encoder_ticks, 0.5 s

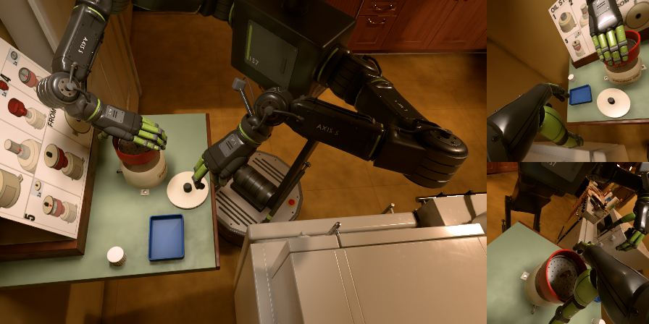R joints 111 22 -123 64 -24 87 75, 495 -113 161, -2 0 -100, -68 73 1, 96, tips 15 -32 110, 21 125 111, 4 126 112, -12 127 108, -29 119 90. L joints 120 51 -103 126 78 -67 61, 434 135 214, 1 0 -100, -95 32 -1, 83, tips 15 3 124, 24 -96 125, 7 -96 125, -10 -40 66, -22 -39 60. Torso joints 472. Base. Camera 716 389 879, -44 -30 -85, -66 74 8
3310,2296,650,2771,1772,3038,2904,96,15,-32,110,21,125,111,4,126,112,-12,127,108,-29,119,90,3415,2632,874,3486,2941,1282,2742,83,15,3,124,24,-96,125,7,-96,125,-10,-40,66,-22,-39,60,472,0,0,2048

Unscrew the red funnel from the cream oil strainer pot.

3304,2288,652,2755,1769,3057,2885,96,15,-20,119,21,118,117,4,103,125,-12,105,122,-27,96,107,3414,2631,874,3484,2941,1282,2742,83,15,3,124,24,-96,125,7,-96,125,-10,-40,66,-21,-39,60,472,0,0,2048
